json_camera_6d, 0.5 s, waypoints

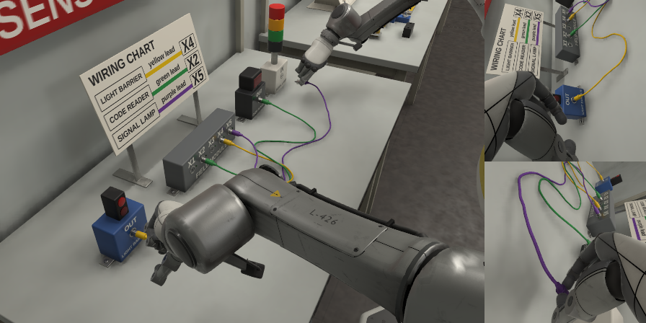R 203 -265 1417, -36 56 74, -53 53 -66, 0, tips 18 41 122, 19 64 124, 7 48 68, -11 47 60. L -130 156 669, -49 70 52, 5 62 -78, 12, tips 16 -31 122, 18 -71 124, 7 -47 80, -11 -44 71. Camera 731, 0 -78 -62
{"right": {"position": [0.203, -0.265, 1.417], "rotation": [0.765, 0.634, -0.111, -0.533, 0.528, -0.661], "gripper": 0.000, "thumb": [0.018, 0.041, 0.122], "index": [0.019, 0.064, 0.124], "middle": [0.007, 0.048, 0.068], "ring": [-0.011, 0.047, 0.060]}, "left": {"position": [-0.130, 0.156, 0.669], "rotation": [0.869, 0.361, 0.338, 0.046, 0.621, -0.783], "gripper": 0.012, "thumb": [0.016, -0.031, 0.122], "index": [0.018, -0.071, 0.124], "middle": [0.007, -0.047, 0.080], "ring": [-0.011, -0.044, 0.071]}}

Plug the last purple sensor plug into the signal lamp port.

{"right": {"position": [0.175, -0.282, 1.444], "rotation": [0.787, 0.610, -0.094, -0.500, 0.541, -0.676], "gripper": 0.000, "thumb": [0.015, 0.051, 0.118], "index": [0.021, 0.055, 0.120], "middle": [0.007, 0.048, 0.068], "ring": [-0.012, 0.047, 0.059]}, "left": {"position": [-0.130, 0.156, 0.669], "rotation": [0.869, 0.361, 0.338, 0.046, 0.621, -0.782], "gripper": 0.012, "thumb": [0.017, -0.031, 0.122], "index": [0.018, -0.071, 0.124], "middle": [0.007, -0.047, 0.080], "ring": [-0.011, -0.044, 0.071]}}
